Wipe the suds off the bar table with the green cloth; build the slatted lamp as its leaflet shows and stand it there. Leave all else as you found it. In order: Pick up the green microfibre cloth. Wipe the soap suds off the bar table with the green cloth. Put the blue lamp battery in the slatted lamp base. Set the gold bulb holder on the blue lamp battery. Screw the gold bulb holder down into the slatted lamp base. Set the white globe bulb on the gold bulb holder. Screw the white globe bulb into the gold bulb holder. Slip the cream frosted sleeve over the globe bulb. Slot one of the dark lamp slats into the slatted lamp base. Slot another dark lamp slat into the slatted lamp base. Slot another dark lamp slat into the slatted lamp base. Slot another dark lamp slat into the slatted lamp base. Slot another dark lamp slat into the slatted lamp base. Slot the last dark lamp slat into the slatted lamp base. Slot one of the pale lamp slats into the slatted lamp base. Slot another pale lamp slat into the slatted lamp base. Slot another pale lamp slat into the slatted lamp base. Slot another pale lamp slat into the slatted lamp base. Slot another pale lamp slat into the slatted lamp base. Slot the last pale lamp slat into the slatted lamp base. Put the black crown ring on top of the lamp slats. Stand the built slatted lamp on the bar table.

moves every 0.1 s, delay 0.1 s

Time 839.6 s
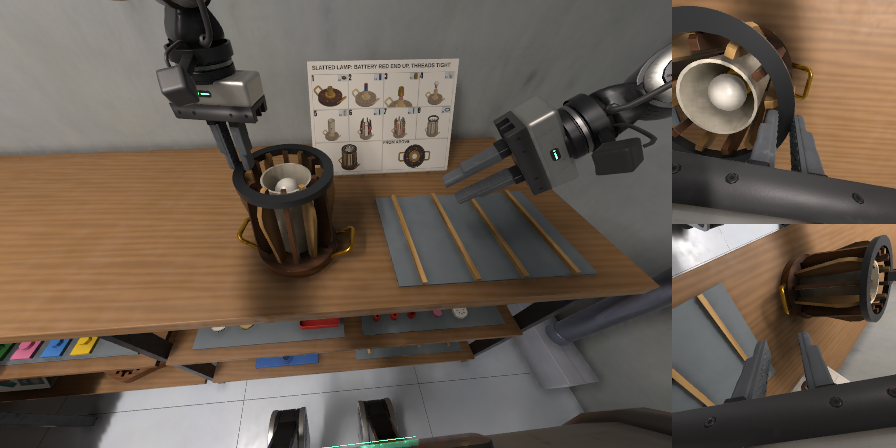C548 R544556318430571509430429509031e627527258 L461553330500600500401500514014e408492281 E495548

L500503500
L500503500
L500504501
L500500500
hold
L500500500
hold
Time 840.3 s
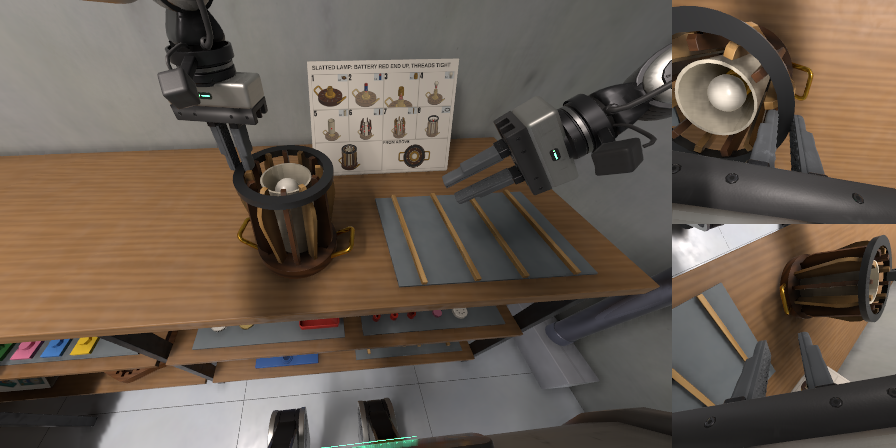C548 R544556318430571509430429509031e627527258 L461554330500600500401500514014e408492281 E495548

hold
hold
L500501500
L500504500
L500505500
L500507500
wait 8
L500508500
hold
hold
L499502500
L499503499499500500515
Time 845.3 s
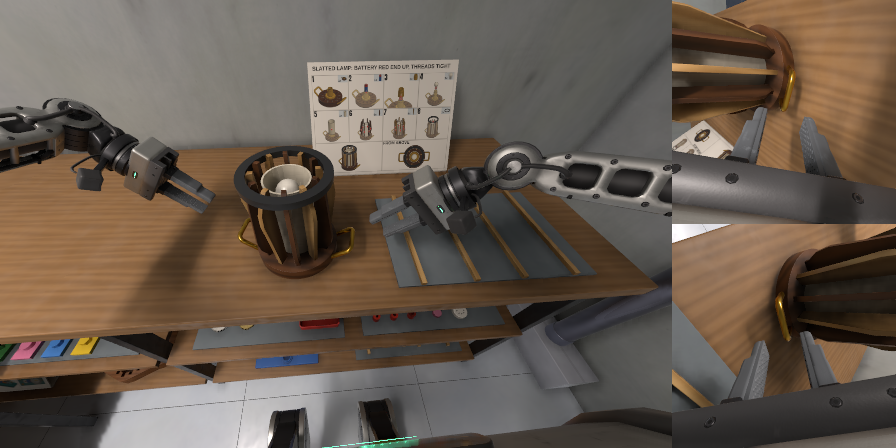C548 R518583323427567509433426508035e617534279 L438581333573567491433574508036e384528269 E495548

R491509501 L515518497
R494505501 L508510499
hold
hold
hold
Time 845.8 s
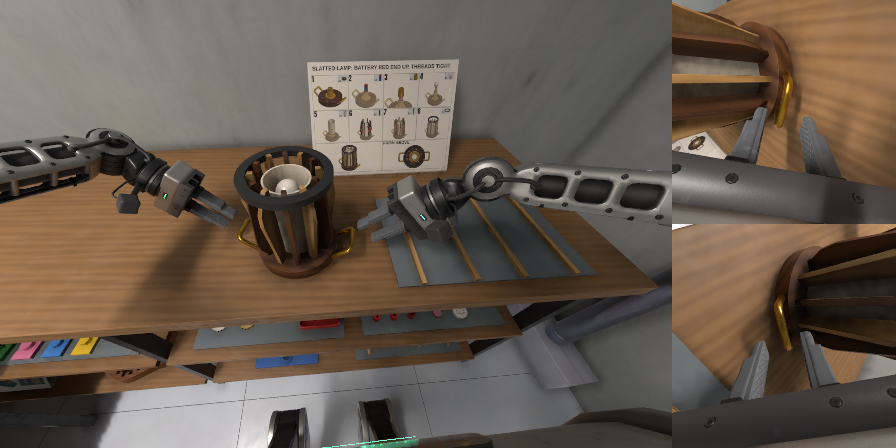C548 R515587323426567509433426508035e615535282 L443588332574567491433574508036e384530271 E495548

R497503500 L503502500500500500503
R493507501500500500496 L506505500500500500495
R489510502 L510508500
R487512502500500500497 L512510499500500500497
R486512501e490502512 L513511499
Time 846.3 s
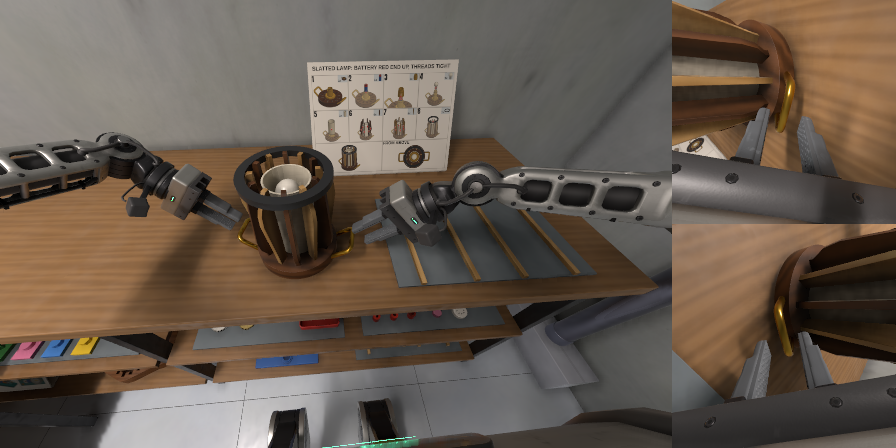C548 R511590324426567509433426508028e613536284 L447590332574567491433574508027e385531271 E495548

R487511502 L512510499e504500505
R490509503501500500500 L509508499
R493508501 L507505500
R496504500
R499501501500500500503 L501501500500500500503
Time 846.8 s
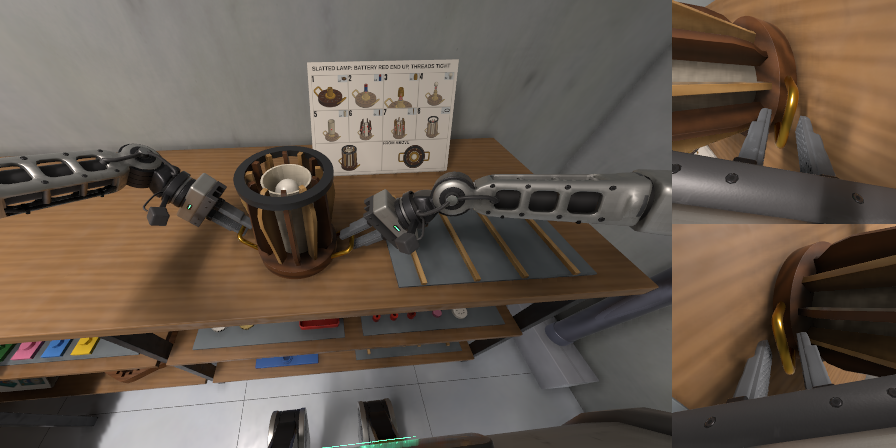C548 R505595324426567509433426508028e608538290 L452595332574567491433574508028e387532274 E495548

hold
R500500500500500500495 L500500500500500500495
hold
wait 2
L500501500
R500500500500500500474 L500503500500500500474
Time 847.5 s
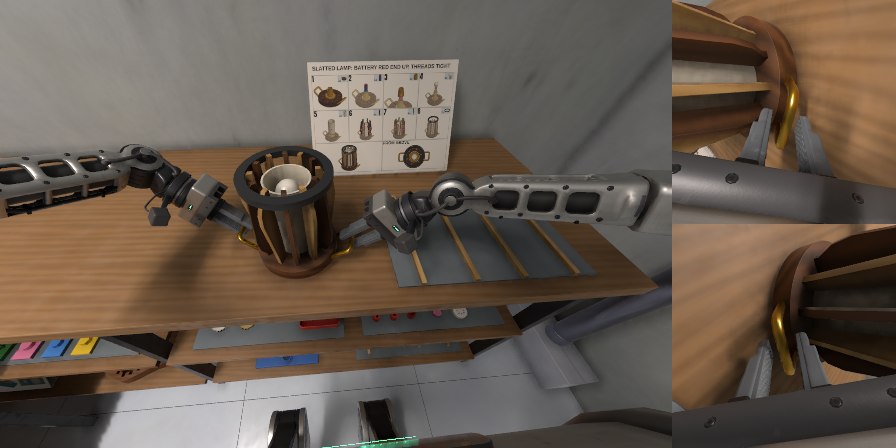C548 R505595325426567509433426508026e608538290 L452595332574567491433574508026e387532274 E495548

hold
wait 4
R500499500 L501500500
R500497500 L501498500
R500494500 L501495500
R500491500 L501492500
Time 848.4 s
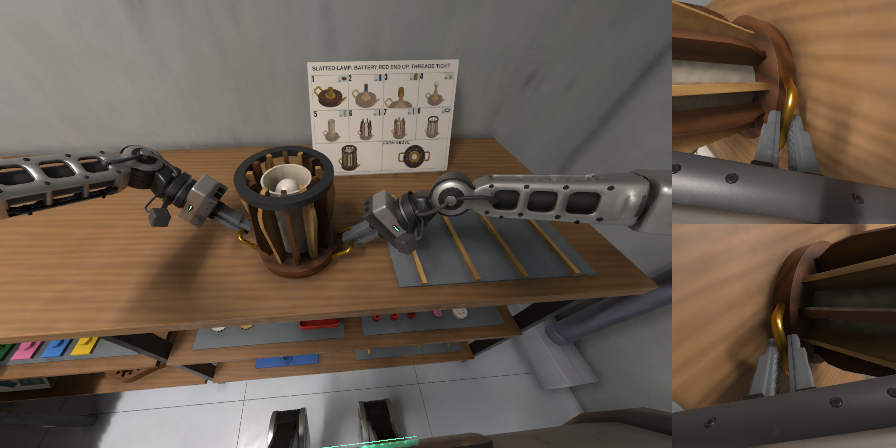C548 R505595324426567509433426508009e608538289 L452595332573567491433574508009e387533274 E495548

R500487500 L501488501
R499486500 L500486500
R500485500 L499486500
R501486500 L499487500
R501489500 L500490500
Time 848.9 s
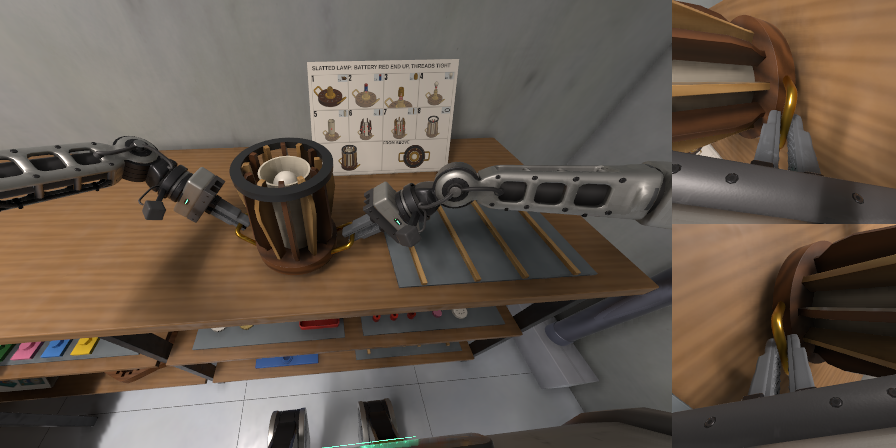C548 R505590324427567509433426508009e609536289 L452591332573567491433574508009e386531273 E495548

R500493500 L500493500
hold
R500497499500500501500
L500497499
hold
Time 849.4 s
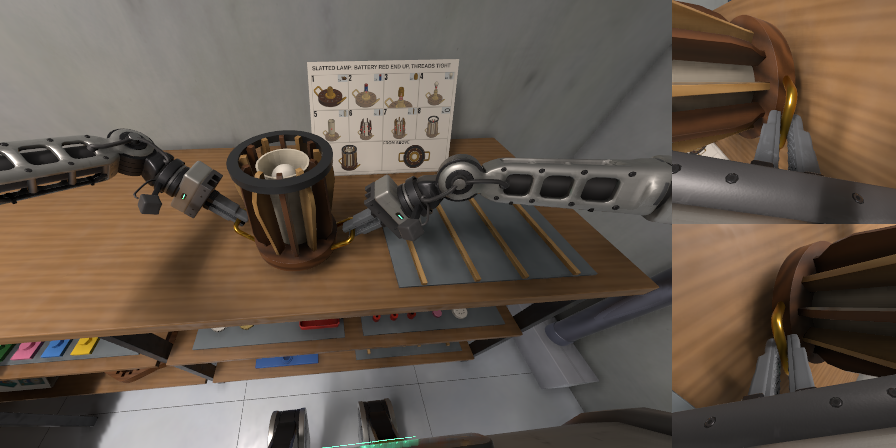C548 R506588325426567509433426508009e609535289 L452588332573567491433574508009e386530273 E495548

hold
hold
R500498499
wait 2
R500496499 L501495499
R501494499 L502493499
R502490499 L503489499
R503488499 L503486499
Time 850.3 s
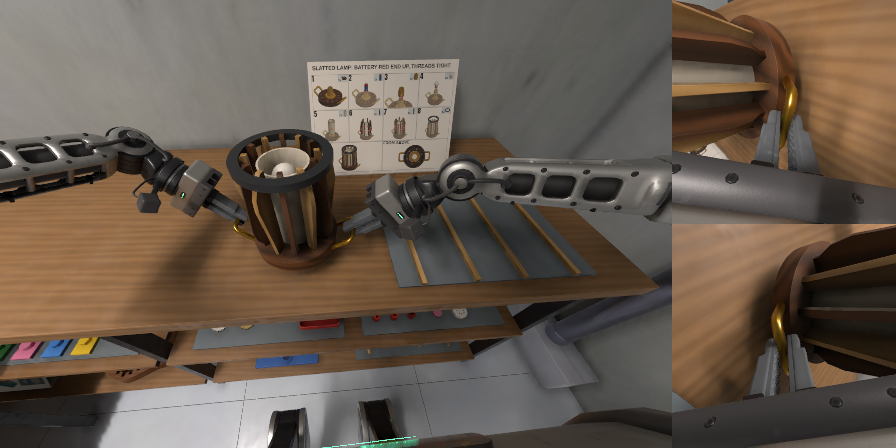C548 R506587325426567509434426508009e610535288 L452587332573568491433574508009e386529272 E495548

R504484500 L504483500
R505481500 L505481500
R506478500 L506477500
R507476499 L507476500
R508476499 L507476500
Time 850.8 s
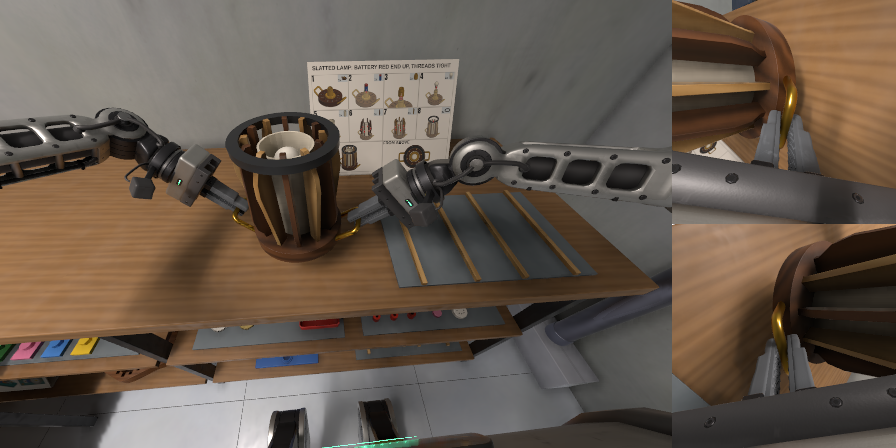C548 R508578325426567509433426508009e612531286 L455578332573568491433574508009e386525272 E495548

R507477499 L506477499
R506480499 L505479499
R505483499 L504483499
R504487500 L503487500
R502491500 L501491500
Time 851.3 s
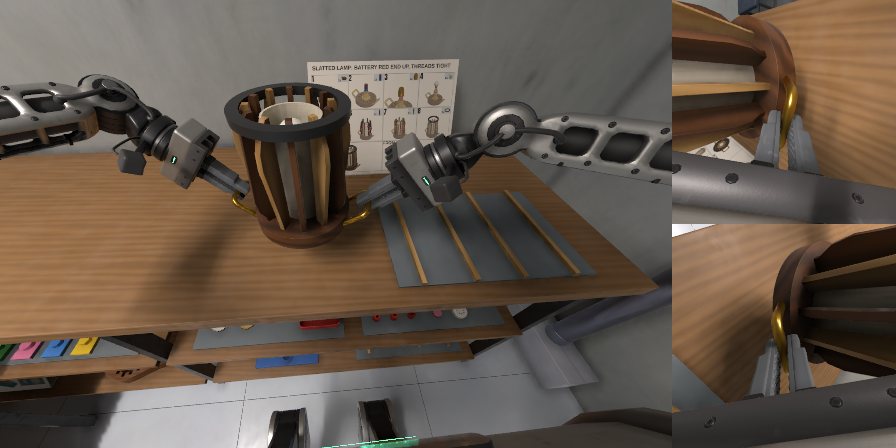C548 R512568325426567509433426508009e614528283 L458568332573567491433574508009e386521272 E495548

R501495500 L500495499
hold
R501497500 L500497499
Le501496500
Re500497499
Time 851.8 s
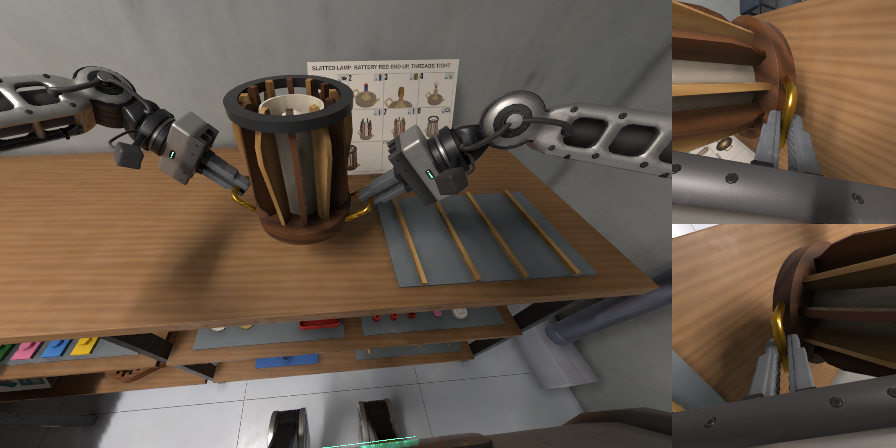C548 R512567325426567509433426508009e614528283 L458567332573567491433574508009e386521272 E495548

hold
hold
hold
R501493499e501494499 L499493499e500495500
R501485499e501486499 L499485499e500486500
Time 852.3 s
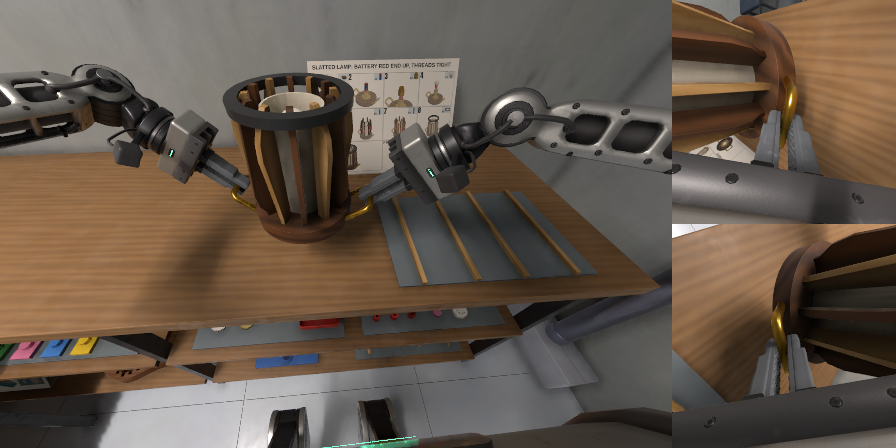C548 R512566325426567509433426508009e614527283 L458566332573567491433574508009e386520272 E495548

R501476499e501479499 L499476499e500479500
R501473499e500477499 L499473499e500477500
R501473499e500477499 L499473499e500477499
R501477499e500481499 L499477499e500481500
R501483499e501483499 L500483499e500483500
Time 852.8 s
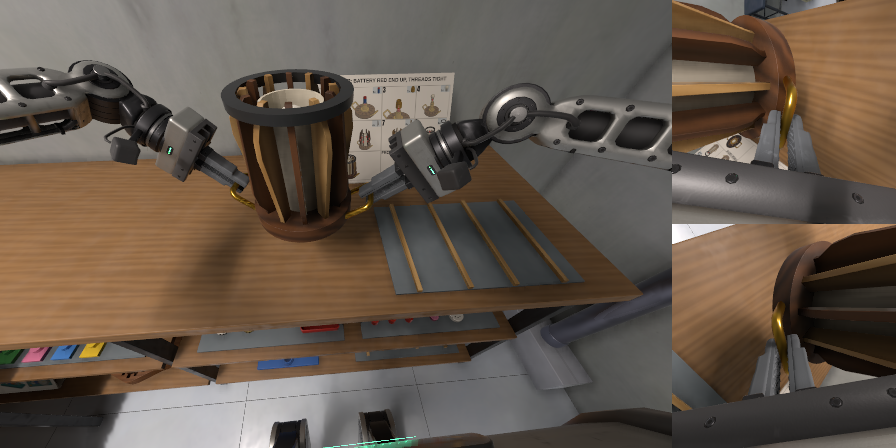C548 R512564325426567509433426508009e614526283 L458565332573567491433574508009e386519272 E495548

R501490500e500488500 L500490499e500488501
hold
hold
hold
hold
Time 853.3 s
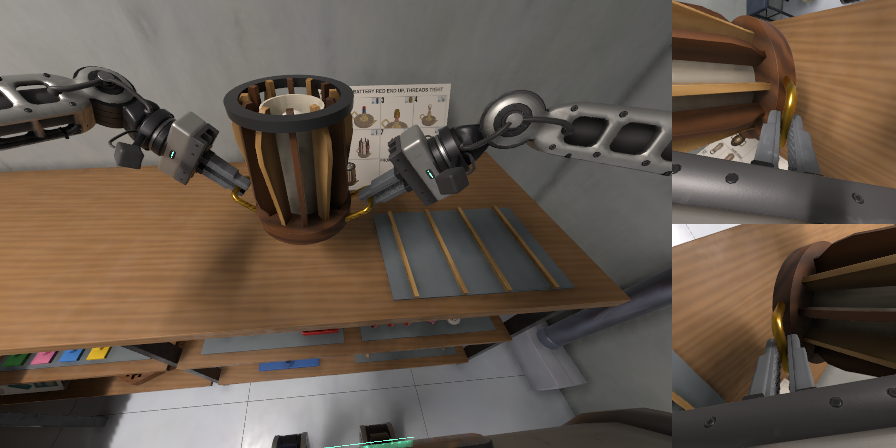C548 R512567325426567509433426508009e614527283 L458567332573567491433574508009e386520272 E495548

hold
B496500494
B487500482
L500497498 B476501467
R503497496 L502496497 B466501454
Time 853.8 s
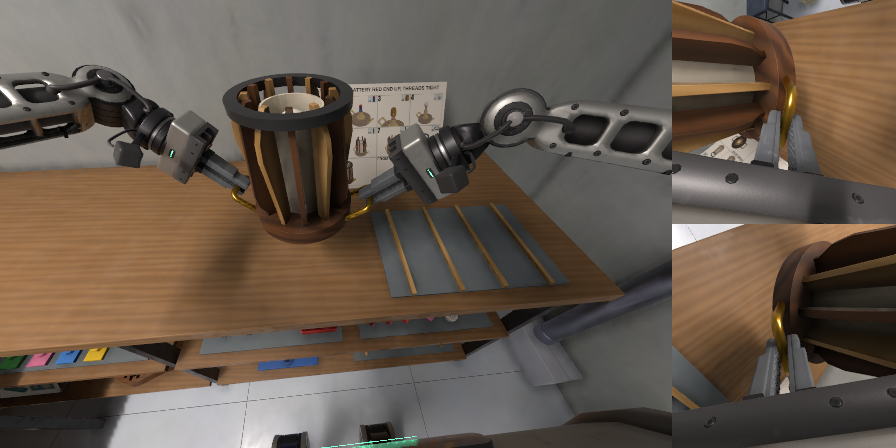C548 R512567325426567508433426508009e616527279 L458567332573567491433574508009e388520272 E495548

B458502443
B452503435
R501497498 B448503429
L499497498500501499500 B447503427
L500497499 B448504429
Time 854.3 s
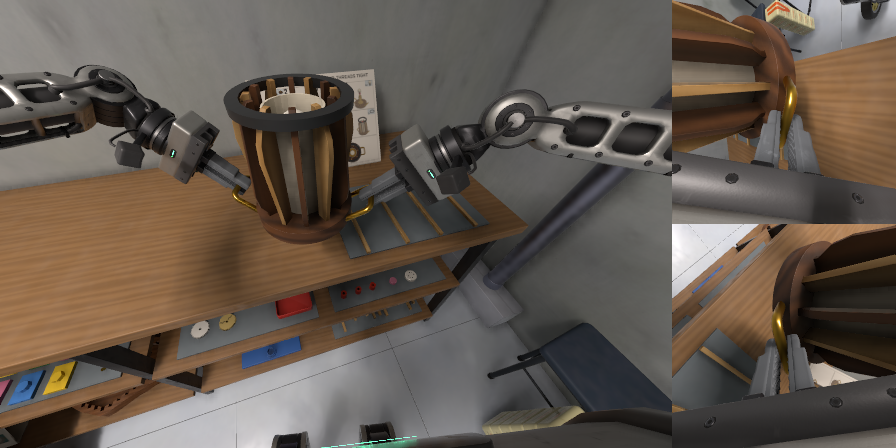C548 R512567325426567509434426508009e615527283 L458567332573567491433574508009e387520272 E495548

B452504434
B458503441
B465502452
L498498500500500500500 B474501464
B485500479
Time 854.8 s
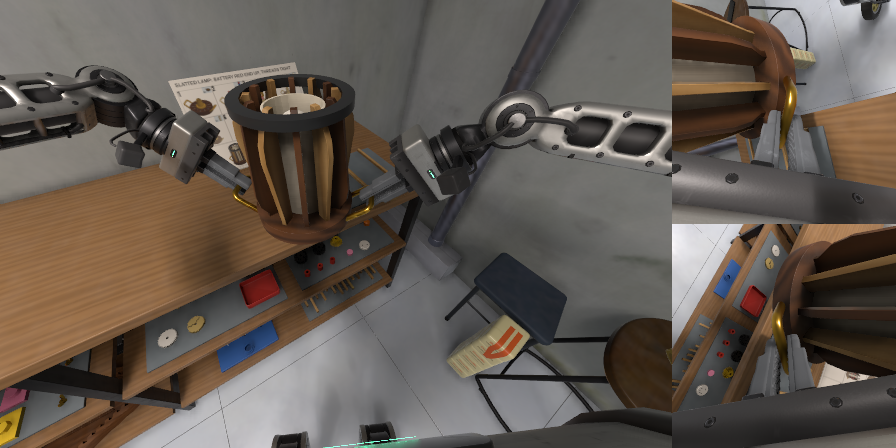C548 R512566325426567509434426508009e614527283 L459566332573567490433574509009e387520273 E495548

R499498501 B495500492
R499499502 L497499501 B500500496
R499498501 B501500493
B501500487
B500500482
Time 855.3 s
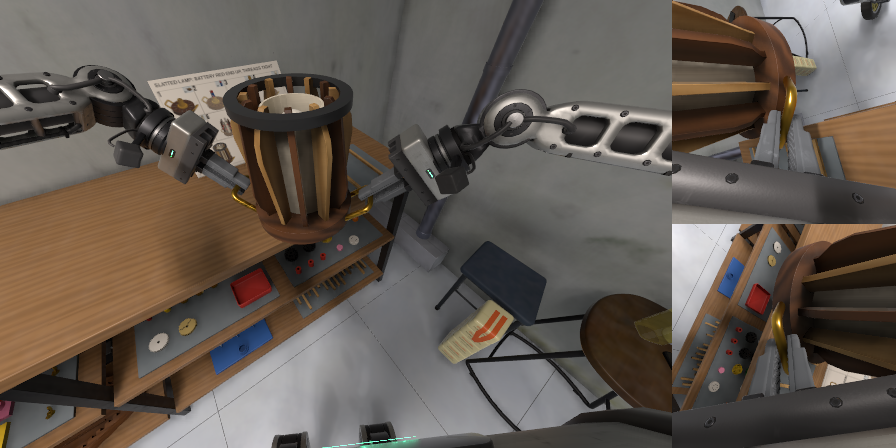C548 R512566325426567509433426508009e615527283 L458567332574567490433574508009e387520272 E495548

B499500476
L500498499 B499500471
B500500467
R502498499 B500499463
B500499458
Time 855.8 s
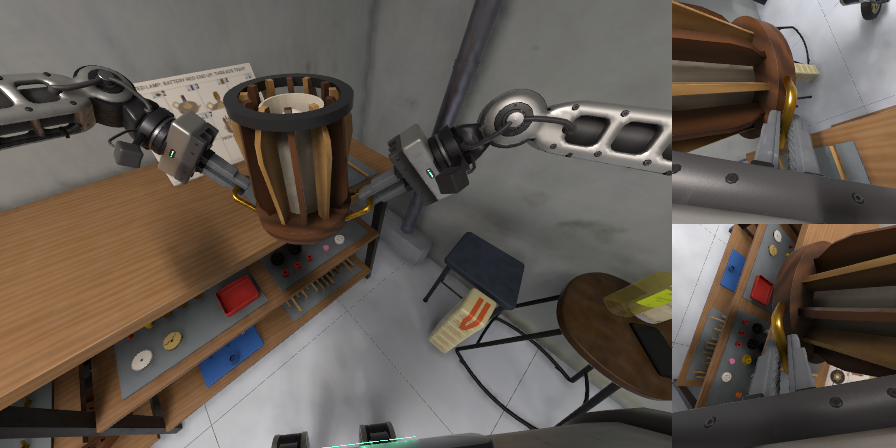C548 R512566325426567509433426508009e615527281 L458567332573567490433574508009e388520274 E495548

L500497499 B500500453
L500497499 B500501449
B500500445
B500500441
B500500438
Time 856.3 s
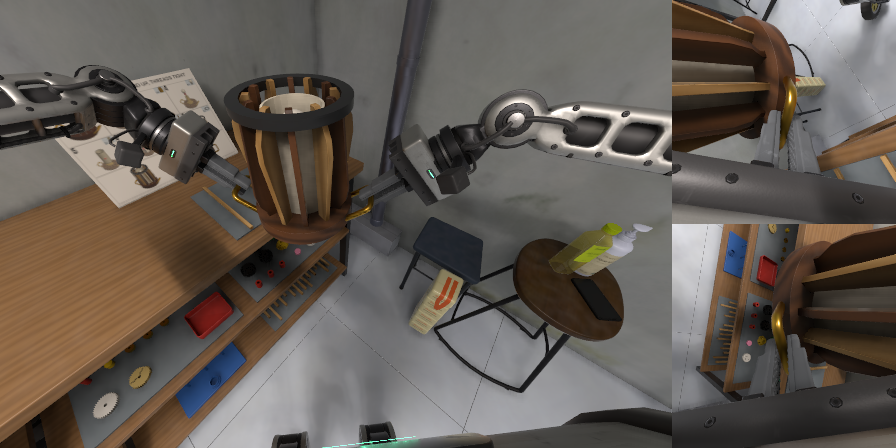C548 R512566325426567509433426508009e615527283 L458567332573567490433574508009e387520273 E495548

L500497499 B500500435
B500500431
B500500428
B500500425
L500497499 B500500423
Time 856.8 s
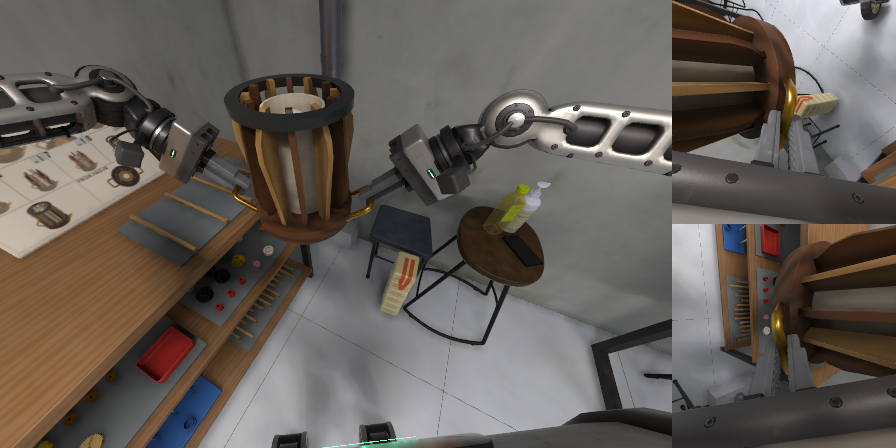C548 R512566325426567509434426508009e616527279 L458567332573567490433574508009e388520276 E495548

R501497499 B500500421
B500500419
B500500417
R501498499 L500498499 B500500416
B500500415
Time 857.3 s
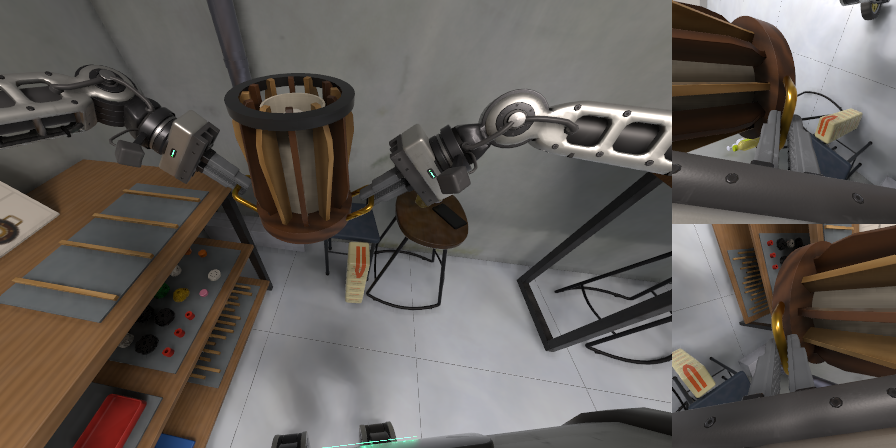C548 R512566325426567509434426508009e615527283 L459566332573567490433574508009e387520273 E495548

B500500414
B500500414
B500500414
B500500414
B500500414
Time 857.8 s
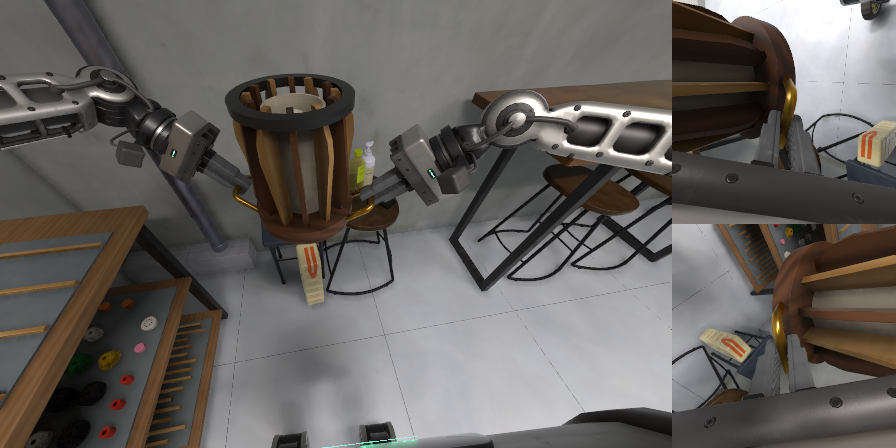C548 R512566325426567509434426508009e617527279 L459567332573567490433574508009e389520277 E495548

B500500415
B500500416
B500500418
B500500420
B500500421
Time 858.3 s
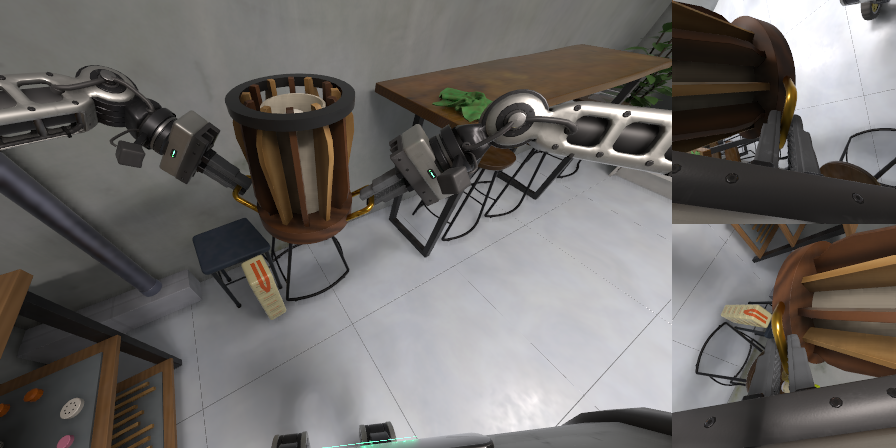C548 R512566325426567509434426508009e616527279 L459567332573567490433574508009e388520276 E495548

B500500423
B500500426
B500500429
B500500432
L499497499 B500500435
